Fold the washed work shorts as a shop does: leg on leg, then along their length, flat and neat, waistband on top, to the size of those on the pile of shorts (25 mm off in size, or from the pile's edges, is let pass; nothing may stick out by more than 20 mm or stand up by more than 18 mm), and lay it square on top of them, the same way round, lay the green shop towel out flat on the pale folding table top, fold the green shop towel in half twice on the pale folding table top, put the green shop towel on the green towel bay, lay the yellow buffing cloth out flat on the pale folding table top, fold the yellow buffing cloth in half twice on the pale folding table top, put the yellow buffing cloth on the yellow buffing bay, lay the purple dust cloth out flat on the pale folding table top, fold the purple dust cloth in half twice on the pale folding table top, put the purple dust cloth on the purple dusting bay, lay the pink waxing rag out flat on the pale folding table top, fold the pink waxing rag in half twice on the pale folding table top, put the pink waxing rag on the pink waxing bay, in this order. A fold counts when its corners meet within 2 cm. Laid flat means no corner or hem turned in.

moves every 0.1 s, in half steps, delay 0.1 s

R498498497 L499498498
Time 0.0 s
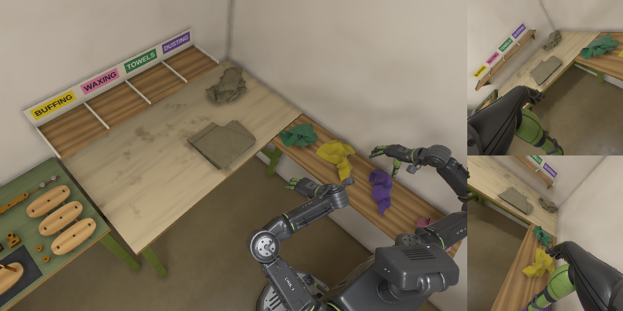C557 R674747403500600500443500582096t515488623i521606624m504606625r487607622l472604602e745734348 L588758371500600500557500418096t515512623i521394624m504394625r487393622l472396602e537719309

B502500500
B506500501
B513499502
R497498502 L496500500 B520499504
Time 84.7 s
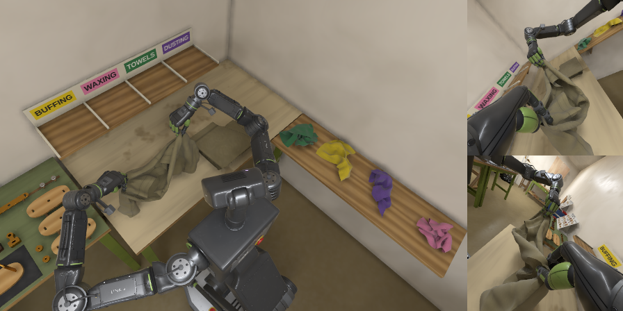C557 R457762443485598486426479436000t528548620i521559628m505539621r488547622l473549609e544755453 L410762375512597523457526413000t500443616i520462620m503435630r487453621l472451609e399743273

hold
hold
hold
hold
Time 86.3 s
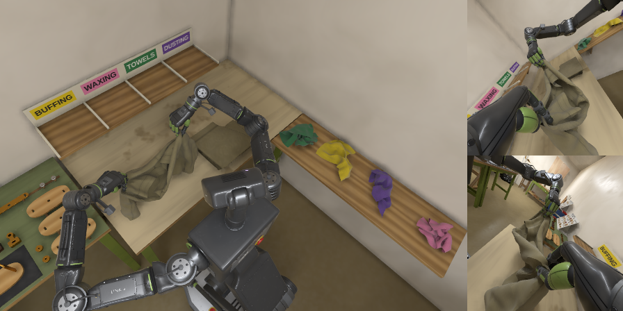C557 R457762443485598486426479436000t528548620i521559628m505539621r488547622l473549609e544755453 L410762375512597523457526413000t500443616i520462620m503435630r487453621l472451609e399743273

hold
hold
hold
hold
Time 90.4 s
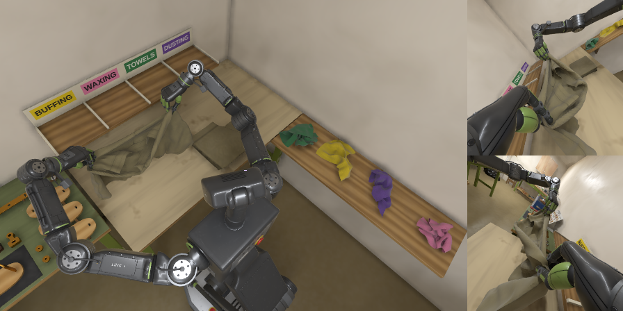C557 R445743463480597487420476445000t528548620i522560628m505539621r488547622l473549609e527738449 L378742390513596523453526416000t500443616i520462620m503435631r487453621l472451609e398732305

R497478523500504500500 L467478510501500502500
R499480519 L472486507
R505488513 L481492499
hold
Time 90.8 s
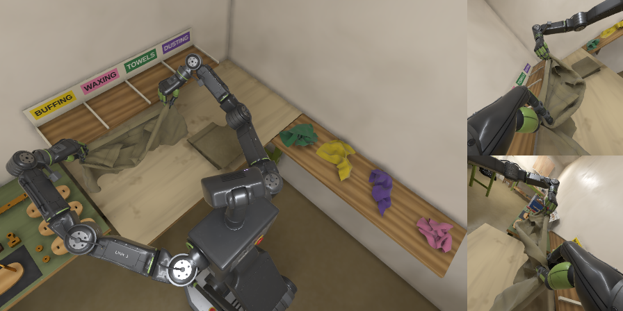C557 R443739466479597486419475446000t528548620i522560628m505539621r488547622l473549609e521732446 L373739393514596523451527417000t500443616i520462620m503434631r487453621l472451609e401728316

L494498490
L495498491498496501500
hold
L495500491
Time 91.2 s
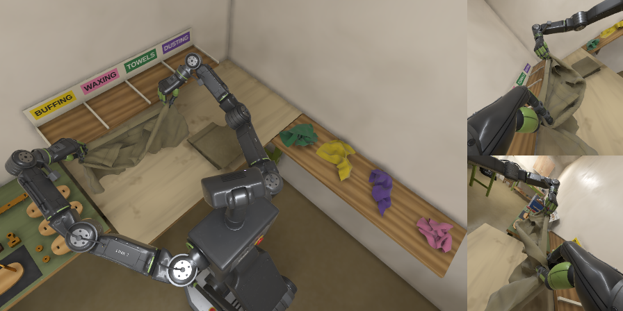C557 R443739466479597486419475446000t528548620i522560628m505539621r488547622l473549609e521732446 L373739393514596523451527417000t500443616i520462620m503434631r487453621l472451609e401728316

hold
hold
hold
hold
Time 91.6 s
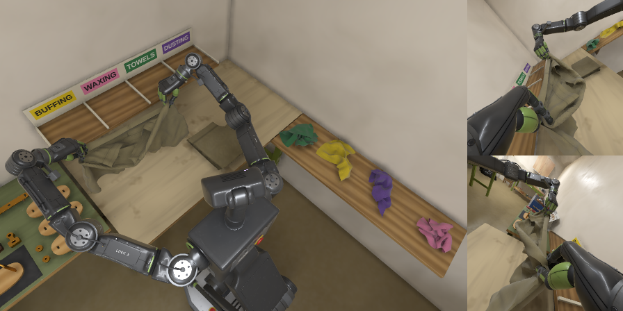C557 R443739466479597486419475446000t528548620i522560628m505539621r488547622l473549609e521732446 L373739393514596523451527417000t500443616i520462620m503434631r487453621l472451609e401727316

hold
hold
hold
hold
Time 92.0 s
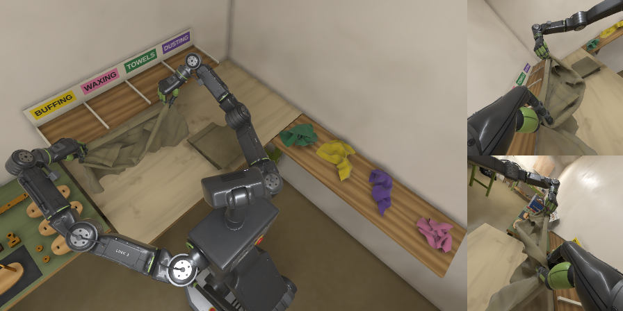C557 R443739466479597486419475446000t528548620i522560628m505539621r488547622l473549609e521732446 L373739393514596523451527417000t500443616i520462620m503434631r487453621l472451609e401727316

hold
hold
hold
hold
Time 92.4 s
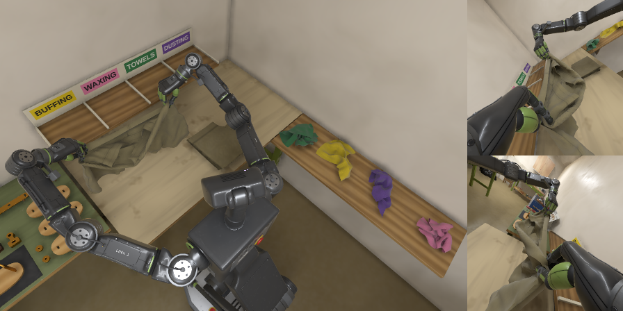C557 R443739466479597486419475446000t528548620i522560628m505539621r488547622l473549609e521732446 L373739393514596523451527417000t500443616i520462620m503434631r487453621l472451609e401727316

hold
hold
hold
hold
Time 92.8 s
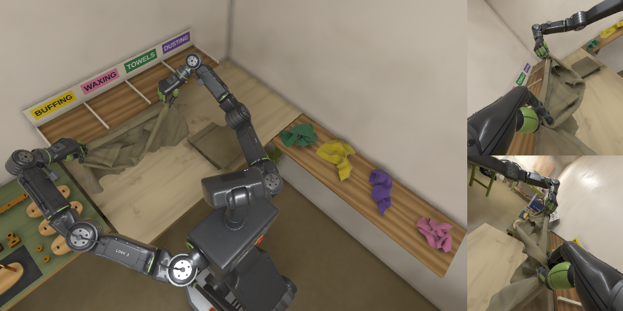C557 R443739466479597486419475446000t528548620i522560628m505539621r488547622l473549609e521732446 L373739393514596523451527417000t500443616i520462620m503434631r487453621l472451609e401727316

hold
hold
hold
hold
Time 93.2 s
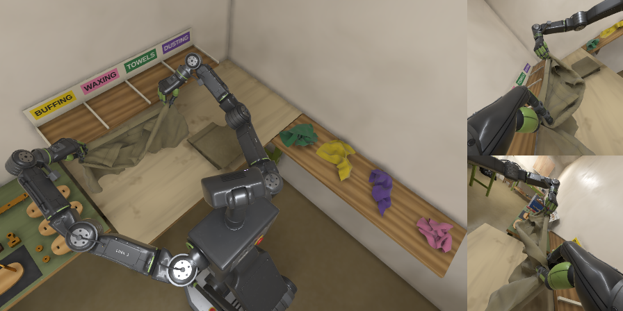C557 R443739466479597486419475446000t528548620i522560628m505539621r488547622l473549609e521732446 L373739393514596523451527417000t500443616i520462620m503434631r487453621l472451609e401727316

hold
hold
hold
hold
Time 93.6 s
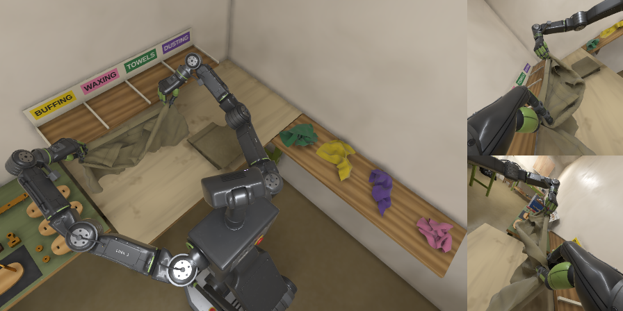C557 R443739466479597486419475446000t528548620i522560628m505539621r488547622l473549609e521732446 L373739393514596523451527417000t500443616i520462620m503434631r487453621l472451609e401727316

hold
hold
hold
hold
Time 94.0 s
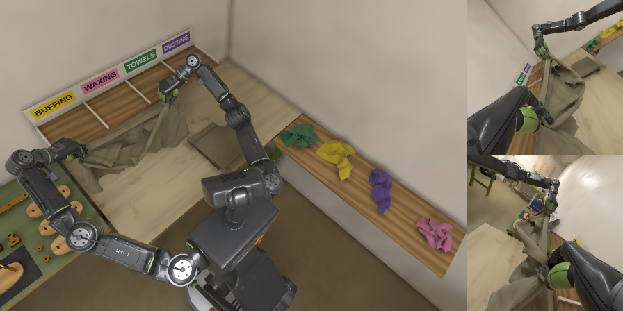C557 R443739466479597486419475446000t528548620i522560628m505539621r488547622l473549609e521732446 L373739393514596523451527417000t500443616i520462620m503434631r487453621l472451609e401727316

hold
hold
hold
hold
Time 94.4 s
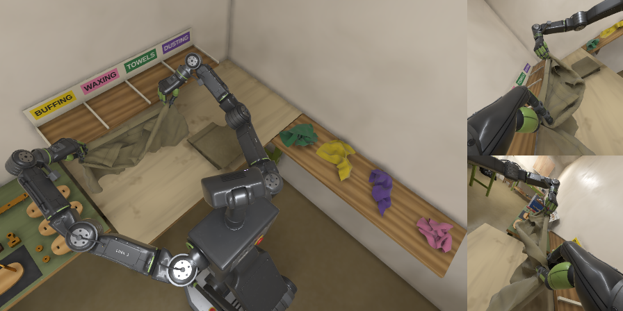C557 R443739466479597486419475446000t528548620i522560628m505539621r488547622l473549609e521732446 L373739393514596523451527417000t500443616i520462620m503434631r487453621l472451609e401727316

hold
hold
hold
hold
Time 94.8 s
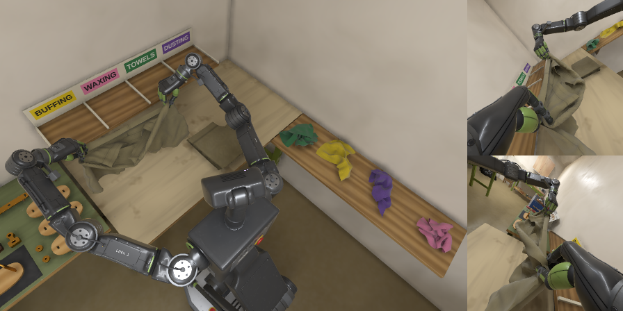C557 R443739466479597486419475446000t528548620i522560628m505539621r488547622l473549609e521732446 L373739393514596523451527417000t500443616i520462620m503434631r487453621l472451609e401727316

hold
R512512500502502499500 L500512488
R515526494 L505524488497496502500
R517540490 L508538486
